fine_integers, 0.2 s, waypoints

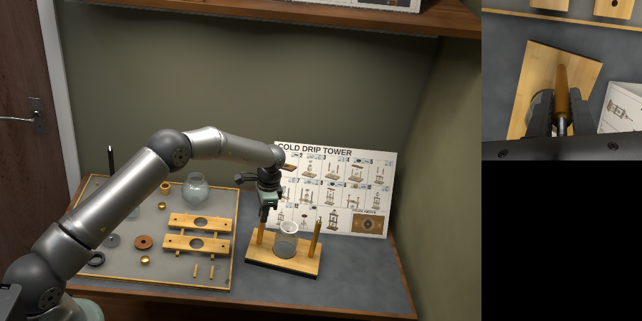R 521 -476 930, 0 0 -100, 98 19 0, 18. Base. Camera -553 -370 1910, 81 -2 -59, 4 -100 8
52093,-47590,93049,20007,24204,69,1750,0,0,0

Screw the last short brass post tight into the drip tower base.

52103,-47583,93051,24372,19792,59,50,1,-14,0
